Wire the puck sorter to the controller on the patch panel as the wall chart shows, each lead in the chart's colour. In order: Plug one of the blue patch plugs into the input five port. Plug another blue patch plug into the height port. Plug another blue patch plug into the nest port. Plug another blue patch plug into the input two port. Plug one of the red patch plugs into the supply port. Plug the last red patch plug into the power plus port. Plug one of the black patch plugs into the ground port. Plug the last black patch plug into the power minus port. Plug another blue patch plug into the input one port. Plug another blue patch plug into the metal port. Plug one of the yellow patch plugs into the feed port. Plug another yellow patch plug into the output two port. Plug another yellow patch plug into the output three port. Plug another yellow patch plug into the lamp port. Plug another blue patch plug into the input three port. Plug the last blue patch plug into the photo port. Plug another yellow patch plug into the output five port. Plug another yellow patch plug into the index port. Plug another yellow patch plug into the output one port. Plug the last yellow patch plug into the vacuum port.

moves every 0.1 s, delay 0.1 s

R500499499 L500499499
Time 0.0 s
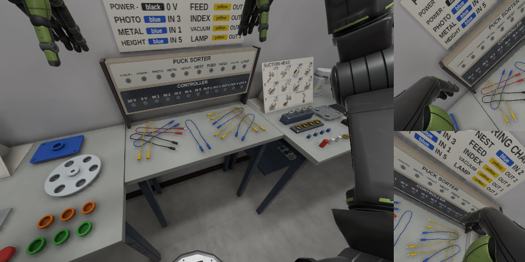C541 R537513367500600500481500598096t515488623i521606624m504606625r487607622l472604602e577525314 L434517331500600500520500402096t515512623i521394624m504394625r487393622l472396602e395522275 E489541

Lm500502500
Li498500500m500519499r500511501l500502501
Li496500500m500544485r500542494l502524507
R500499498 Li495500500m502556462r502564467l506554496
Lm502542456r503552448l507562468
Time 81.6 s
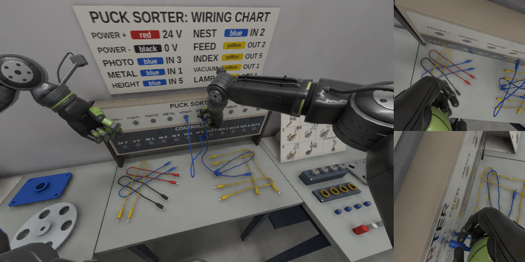C540 R505587372435564540574564518001t516535606i518556609m507545562r490543556l478542551e572532295 L445567326584549476534418454013t517473607i517433608m506457574r490460566l478461560e372553269 E513540

hold
R501497504499502500500
R500496507498503499500
R499496508499503500500
R499496509
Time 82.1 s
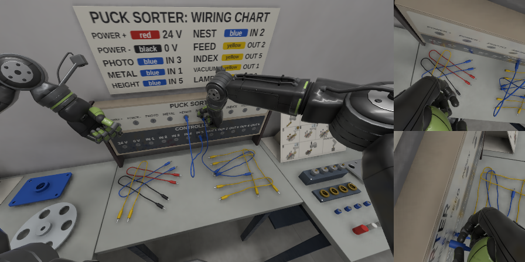C540 R504586373436566540576564515001t516535606i518556609m507545562r490543556l478542551e569532297 L445567326584549476534418454013t517473607i517433608m506457574r490460566l478461560e372553269 E513540

R499498509
R499499507
R500499508501500500500
R502499509
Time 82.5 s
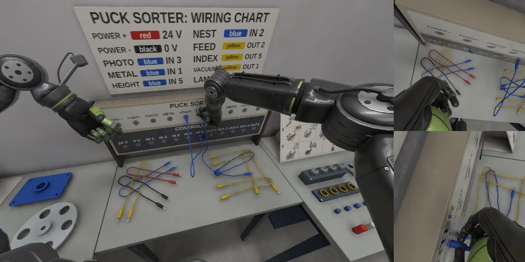C540 R504586375436566541575564514001t516535606i518556609m507545562r490543556l478542551e567533298 L445567327584549476534418454013t517473607i517433608m506457574r490460566l478461560e371553270 E513540

R501497510
R501496510
hold
R501497507
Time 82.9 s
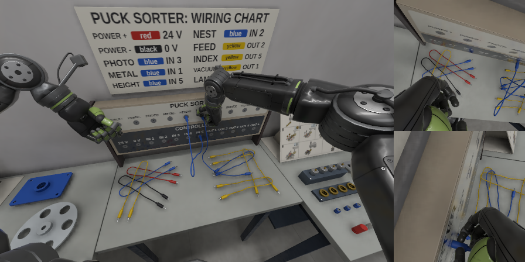C540 R504586376437566540576564514001t514535606i518556609m507545562r490543556l478542551e567533298 L445567327584549476534418454013t517473607i517433608m506457574r490460566l478461560e372553270 E513540

R502498503
R502498499
R502498499
R502498499
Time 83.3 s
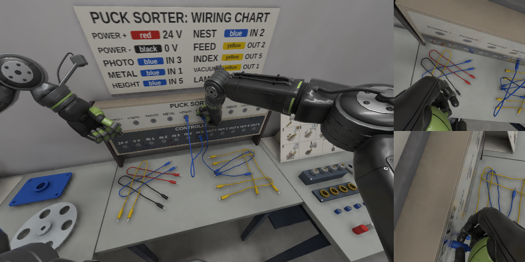C540 R504586374436566541575564515001t515535606i518556609m507545562r490543556l478542551e568533296 L445567326584549476534418454013t517473607i517433608m506457574r490460566l478461560e372553269 E513540

hold
hold
R502498499
hold
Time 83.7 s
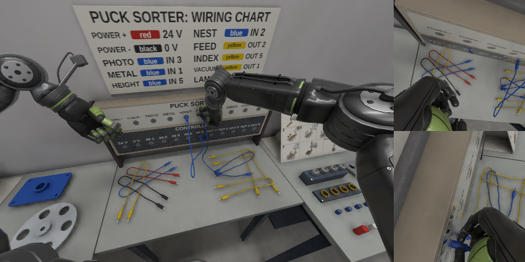C540 R504586374436566541575564515001t515535606i518556609m507545562r490543556l478542551e569533296 L445567326584549476534418454013t517473607i517433608m506457574r490460566l478461560e372553268 E513540

hold
R502497500t503514493i503486491
Rt501505498i501495497
Rt500499500i500501500
Rt500496502i500503500
Rt500494501i499505499
Rt501490501i499512499m500499505r500498504l500499504
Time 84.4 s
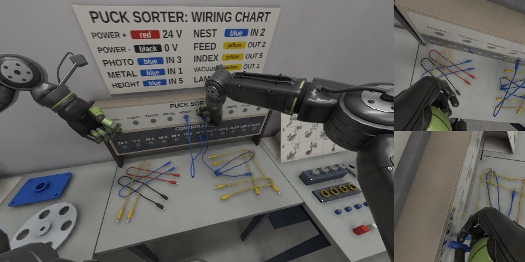C540 R505586374436565541575564515004t515533607i518558609m507545562r490543556l478542551e568532296 L445567326584549476534418454013t517473607i517433608m506457574r490460566l478461560e372553268 E513540

Rt502494499i499509499m500498507l500499503
Rt502498499m500498508r500498507l501498506
Rm500500506l500499503
R503497497m500500505l500500503
